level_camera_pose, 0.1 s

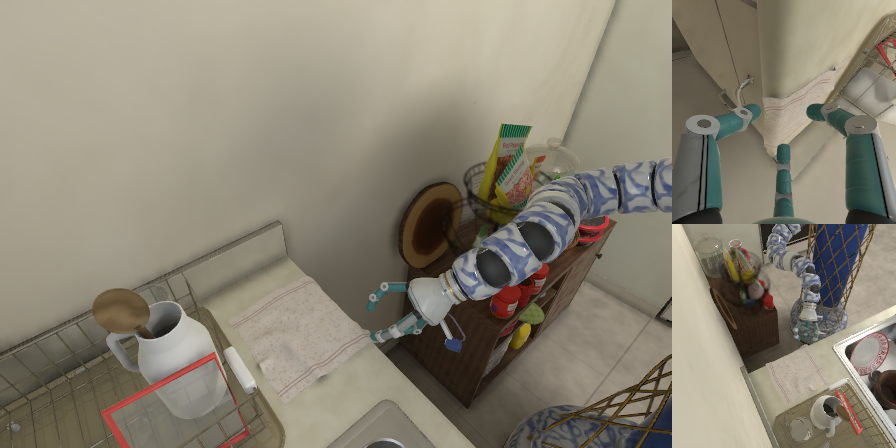R 65 630 443, -79 61 -4, -61 -79 -3, 60, tips 0 -38 146, 33 19 146, -33 18 146. Camera 1573, -2 64 77, 100 4 0
R516658361421561496439421497060t500500500i500500500m500500500

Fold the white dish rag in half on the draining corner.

R514664361421561496439421497060i500501500
